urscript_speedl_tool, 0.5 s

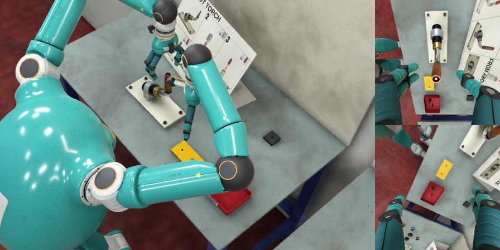R 44 1128 848, 1 100 -1, 31 0 95, 126, tips 0 -75 146, 12 74 147, -12 74 147. L -48 1195 1091, -2 100 -2, 82 2 57, 75, tips 0 47 146, 12 -45 147, -12 -45 147. Base. Camera 2233, 2 81 58, 100 -2 0

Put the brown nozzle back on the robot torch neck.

speedl(in_tool([0.000, 0.000, 0.000, 0.00, 0.00, 0.00]), a=5) # right
rq_move(0) # right
set_thumb([0.000, 0.000, 0.000]) # right
set_index([0.000, 0.000, 0.000]) # right
set_middle([0.000, 0.000, 0.000]) # right
speedl(in_tool([0.092, -0.019, -0.078, -0.04, 0.02, 0.01]), a=5) # left
rq_move(49) # left
set_thumb([0.000, 0.019, 0.000]) # left
set_index([0.000, -0.020, 0.001]) # left
set_middle([0.000, -0.020, 0.001]) # left
set_base([0.000, 0.000, 0.000])
